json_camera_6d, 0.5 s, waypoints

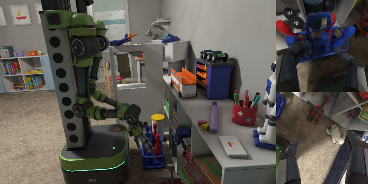R 38 324 1022, 44 89 9, 47 -15 -87, 126, tips 0 -75 146, 12 74 147, -12 74 147. L 29 316 1469, 74 68 0, -29 32 -90, 63, tips 0 41 146, 12 -40 146, -12 -39 146. Camera 998, -6 -95 -30
{"right": {"position": [0.038, 0.324, 1.022], "rotation": [0.764, -0.425, 0.486, 0.471, -0.146, -0.870], "gripper": 0.126, "thumb": [0.000, -0.075, 0.146], "index": [0.012, 0.074, 0.147], "middle": [-0.012, 0.074, 0.147]}, "left": {"position": [0.029, 0.316, 1.469], "rotation": [0.611, -0.665, -0.430, -0.290, 0.317, -0.903], "gripper": 0.063, "thumb": [0.000, 0.041, 0.146], "index": [0.012, -0.040, 0.146], "middle": [-0.012, -0.039, 0.146]}}

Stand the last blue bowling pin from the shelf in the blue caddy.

{"right": {"position": [0.038, 0.324, 1.022], "rotation": [0.764, -0.424, 0.486, 0.472, -0.146, -0.870], "gripper": 0.126, "thumb": [0.000, -0.075, 0.146], "index": [0.012, 0.074, 0.147], "middle": [-0.012, 0.074, 0.147]}, "left": {"position": [0.002, 0.224, 1.418], "rotation": [0.608, -0.667, -0.431, -0.289, 0.320, -0.903], "gripper": 0.064, "thumb": [0.000, 0.040, 0.146], "index": [0.012, -0.040, 0.146], "middle": [-0.012, -0.039, 0.146]}}
